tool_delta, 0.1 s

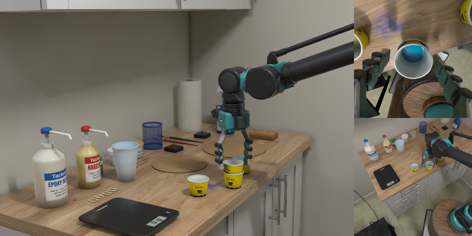R 164 446 1384, 0 100 0, 91 0 42, 81. Camera 525, 0 21 98, 100 2 0

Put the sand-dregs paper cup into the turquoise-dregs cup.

R500500500500500500499
